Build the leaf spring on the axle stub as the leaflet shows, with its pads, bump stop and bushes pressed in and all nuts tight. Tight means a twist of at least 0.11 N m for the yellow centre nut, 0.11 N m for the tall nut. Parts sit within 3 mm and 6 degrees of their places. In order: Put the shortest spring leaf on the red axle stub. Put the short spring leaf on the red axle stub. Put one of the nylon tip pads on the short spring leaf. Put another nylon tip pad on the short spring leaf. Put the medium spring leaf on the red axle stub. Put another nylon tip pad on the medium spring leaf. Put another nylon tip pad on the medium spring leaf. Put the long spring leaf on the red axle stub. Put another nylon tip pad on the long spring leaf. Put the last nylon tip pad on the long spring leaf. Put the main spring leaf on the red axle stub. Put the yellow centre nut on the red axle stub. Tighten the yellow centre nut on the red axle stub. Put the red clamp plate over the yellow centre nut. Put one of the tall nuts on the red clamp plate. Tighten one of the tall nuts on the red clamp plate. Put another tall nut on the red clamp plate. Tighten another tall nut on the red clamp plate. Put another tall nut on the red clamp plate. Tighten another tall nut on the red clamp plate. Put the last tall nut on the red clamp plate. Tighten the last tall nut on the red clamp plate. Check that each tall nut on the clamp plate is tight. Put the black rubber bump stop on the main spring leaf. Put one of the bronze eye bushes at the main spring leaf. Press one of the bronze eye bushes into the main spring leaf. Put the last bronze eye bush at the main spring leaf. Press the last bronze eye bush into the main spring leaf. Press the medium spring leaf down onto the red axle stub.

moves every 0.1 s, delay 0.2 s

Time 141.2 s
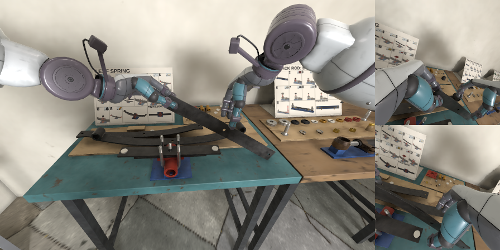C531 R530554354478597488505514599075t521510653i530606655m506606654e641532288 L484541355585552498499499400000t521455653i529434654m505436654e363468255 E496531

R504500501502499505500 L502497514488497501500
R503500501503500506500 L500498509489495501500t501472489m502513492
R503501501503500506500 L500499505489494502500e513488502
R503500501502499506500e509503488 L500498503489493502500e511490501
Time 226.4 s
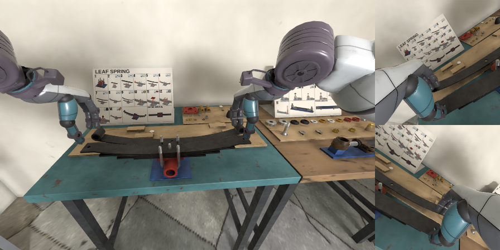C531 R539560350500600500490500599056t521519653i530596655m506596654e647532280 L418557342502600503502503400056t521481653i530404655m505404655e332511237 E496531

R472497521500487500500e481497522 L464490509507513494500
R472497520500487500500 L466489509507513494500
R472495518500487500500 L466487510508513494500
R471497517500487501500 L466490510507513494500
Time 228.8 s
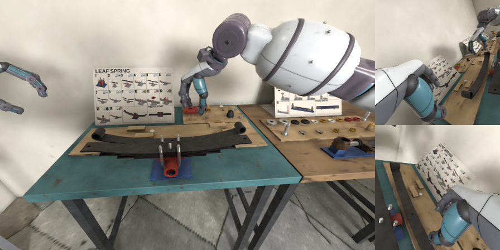C531 R501553374500600500437500578058t521517654i529599655m506593653e618530308 L370540358539589524448543426056t521481653i530404655m505404655e325528219 E496531

Rt500480497i495517497m502483457
Ri497509497m501494475
Rm501499490
hold
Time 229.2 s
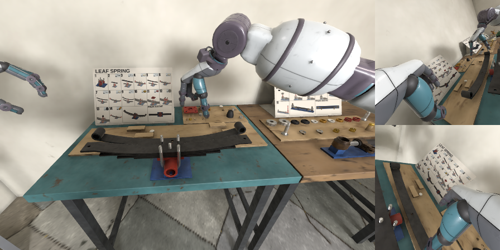C531 R501553374500600500437500578081t521490653i522628653m508555599e618530308 L370540358539589524448543426056t521481653i530404655m505404655e325528219 E496531

Ri500504499
R500500501500499500500t500505501i500498500
R497502502500498500500t500509501i500494500
R493505504500496500500t500511501i500491500
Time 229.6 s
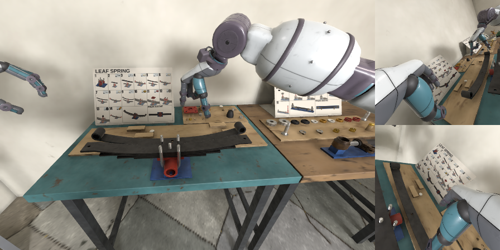C531 R501553374500600500437500578082t521487652i522626654m508554593e618530308 L370540358539589524448543426056t521481653i530404655m505404655e325528219 E496531

R487508506500494500500t500511500i500491499e492502506
R484509507500491500500t500510500i500491499
R479510509500489500500t500511500i500490500
R476510511500487501500t500510499i500490496
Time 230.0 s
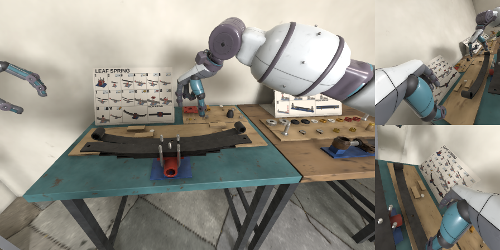C531 R497555375501600500431501573063t521500653i522614654m509554593e616531310 L370539358538589524448543426056t521481653i530404655m506404655e325528219 E496531

R475514513500487501500t501510495i501490491
R475515513501487501500t502511488i502490486
R474515513501487500500t502511483i502491485e475508513
R474513513500486500500i502491490
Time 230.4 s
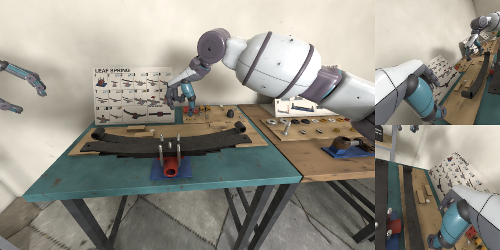C531 R488559380500600500419500559042t522514650i522599648m509554593e608534315 L370539358538589524448543426056t521481653i530404655m506404655e325528219 E496531

R474512513500486500500t501506491i502491495
R475514513500487500500t500507496i501491499 L500501500
R475513513501487500500t500510498i501495500
R475513513501487501500i500497500
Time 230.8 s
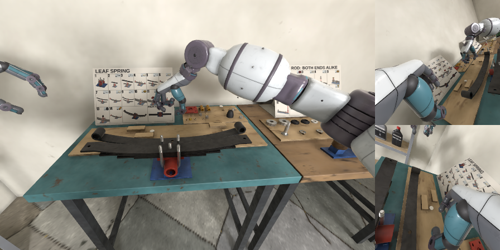C531 R477566386500600500409501541025t524525634i525587635m509554593e597539321 L370540358538589524448543426056t521481653i530404655m505404655e325528219 E496531

R474514512500486501500t501500499i501495499m500500499e468508510
R474515511500487500500t500496500i500499500m500501500
R476518510500488500500t500499500
R479520509501489500500t500503500
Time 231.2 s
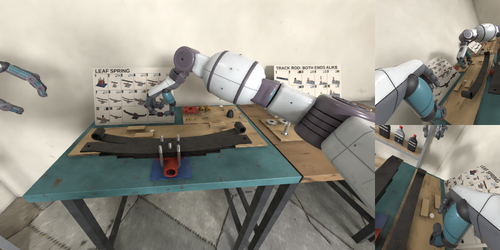C531 R466571391500600500402500522015t524531633i526581635m509554593e583543326 L370540358538589524448543426056t521481653i530404655m505404655e325528219 E496531

R482523508501491500500t500504500
R485525506500494500500t500503499i500496499m500499499
R489525505500495500500t501508498i502491497m500499496
R493522504501496500500t500500501i500501500m500499500e490508501
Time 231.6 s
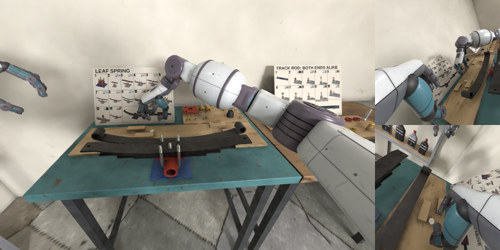C531 R457580395500600500400500507015t524533633i526582635m509555593e571547328 L370540358538589524448543426056t521481653i530404655m505404655e325528219 E496531

R495515502501497500500t500499501m500500501
R496511501500498500500
R497506501
hold
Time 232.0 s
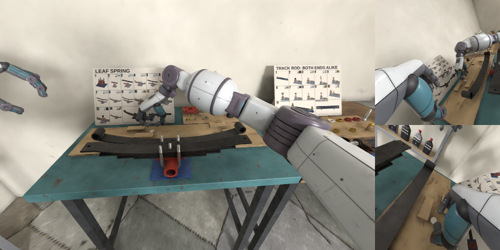C531 R454589396500600500400500502012t524535633i526581635m509554592e565551329 L370540358539589524448543426056t521481653i530404655m506404655e325528219 E496531

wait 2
R500502500
R500506500
R499509500
R499509499
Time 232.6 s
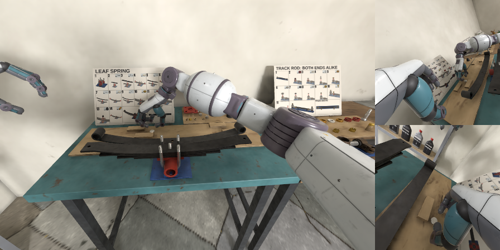C531 R454590397500600500400500501014t524534633i526582635m509554593e564553329 L370540358539589524448543426056t521481653i530404655m505404655e325528219 E496531

R499509499
R500508499
R500505499
R500502500
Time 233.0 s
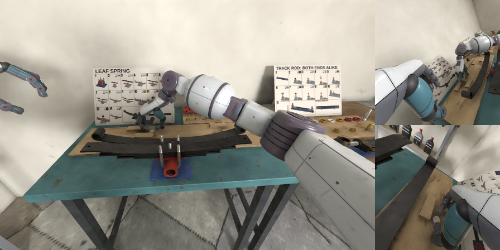C531 R453594396500600500400500502014t524534633i526582635m509554593e564555329 L370540358539589524448543426056t521481653i530404655m505404655e325528219 E496531

hold
hold
Rt500502500i500499500
Rt500505500i501495500
hold
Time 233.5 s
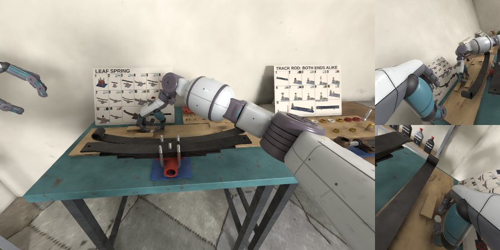C531 R453595396500600500400500502013t524534633i526582635m509554593e564556329 L370540358539589524448543426056t521481653i530404655m505404655e325528219 E496531

Ri501495500
Ri500495500
Ri500495500
Rt500501500i500495500
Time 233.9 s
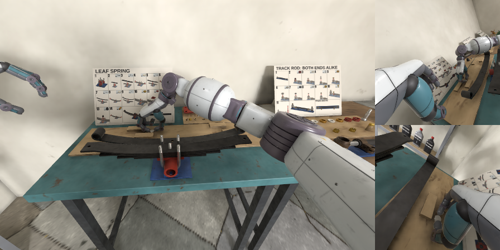C531 R453595396500600500400500502006t524539633i527577635m509554593e564556329 L370540358539589524448543426056t521481653i530404655m505404655e325528219 E496531

Rt500503500i501495500
Rt500504500i501495500
Rt500504500i501495500
Rt500504500i500498500
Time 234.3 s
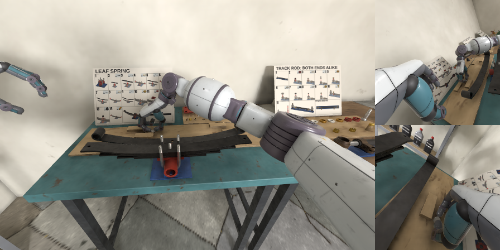C531 R453595396500600500400500502000t524541633i527570635m509554593e564556329 L370540358539589524448543426056t521481653i530404655m505404655e325528219 E496531

R500501500t500504500i500501500
Rt500505500
Rt500505500
R500502500t500505500
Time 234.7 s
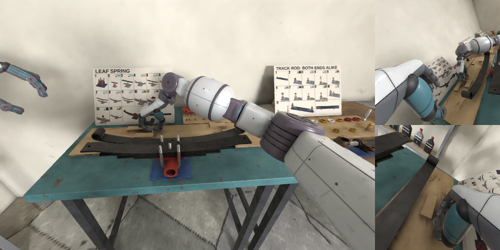C531 R453595396500600500400500502000t524544633i528570636m509554593e564555329 L370540358539589524448543426056t521481653i530404655m505404655e325528219 E496531

hold
Rt500504500
R499502499t500500499i500497498
Rt500502498i500495497m500500497
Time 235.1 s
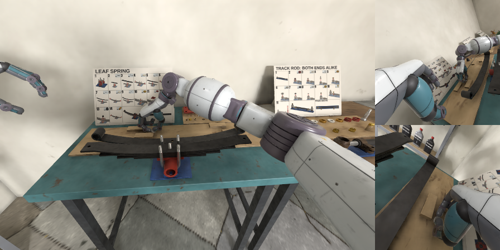C531 R454595396500600500400500502000t524548634i527572637m509554593e564556329 L370540358539589524448543426056t521481653i530404655m505404655e325528219 E496531

Rm500499496
R499501500t501502499
R499501500m500500496
R499501500
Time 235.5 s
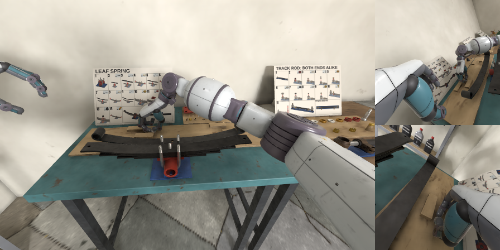C531 R453595396500600500400500502000t524548632i527570636m509554590e565556329 L370540358539589524448543426056t521481653i530404655m505404655e325528219 E496531

Rm500500496
hold
Rm500501497
hold
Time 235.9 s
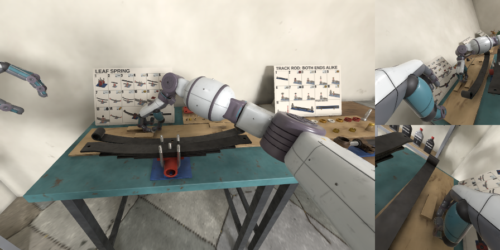C531 R453595396500600500400500502000t524548632i527570636m509554585e564556329 L370540358539589524448543426056t521481653i530404655m505404655e325528219 E496531

hold
R500499500
R500498500
R500496501
R500495501
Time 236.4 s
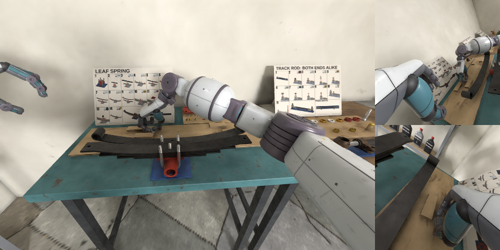C531 R453595396500600500400500502000t524548632i527570635m509555583e564556329 L370540358539589524448543426056t521481653i530404655m505404655e325528219 E496531

R500494501
R500495500
R500496500i500499500
Rt500501500
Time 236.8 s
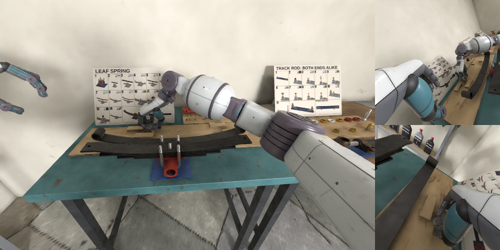C531 R453593396500600500400500502000t524548632i527568634m509555583e564555329 L370540358539589524448543426056t521481653i530404655m505404655e325528219 E496531

hold
Rt500502500
hold
R502500500
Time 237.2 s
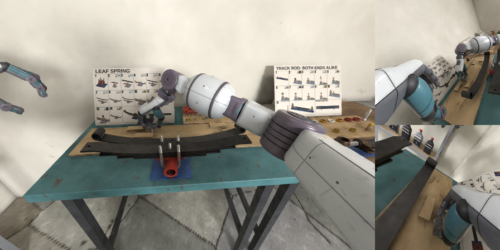C531 R453592396500600500400500502000t524549632i527568635m509555583e564554329 L370540358539589524448543426056t521481653i530404655m505404655e325528219 E496531

R506499500i500498499
R511498501e510496499
R515497501
R517498501
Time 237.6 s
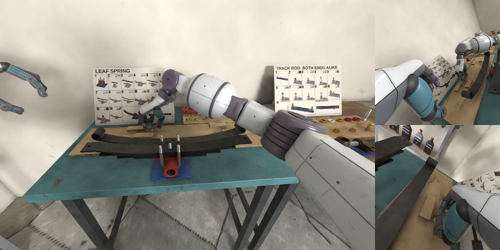C531 R454592396500600500400500502000t524549633i527568635m509555583e565554329 L370540358539589524448543426056t521481653i530404655m506404655e325528219 E496531

R518500501
R518501502
R515502502
R511504501
